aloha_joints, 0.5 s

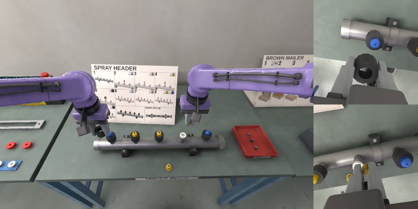R joints 132 31 50 105 -35 -82 79, 480 -131 171, 0 0 -100, -1 -100 0, 11. L joints 148 44 37 120 -35 -82 74, 426 205 182, 0 0 -100, 0 -100 0, 36. Torso joints 727. Base. Head 0 46. Camera 131 0 625, 70 0 -72, 0 -100 0
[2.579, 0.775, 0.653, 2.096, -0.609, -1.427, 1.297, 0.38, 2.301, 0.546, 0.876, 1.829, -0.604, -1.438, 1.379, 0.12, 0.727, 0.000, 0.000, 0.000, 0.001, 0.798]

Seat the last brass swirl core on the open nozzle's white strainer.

[2.580, 0.776, 0.652, 2.098, -0.611, -1.426, 1.297, 0.00, 2.291, 0.505, 0.868, 1.907, -0.654, -1.344, 1.439, 0.00, 0.728, 0.000, 0.000, 0.000, 0.000, 0.798]
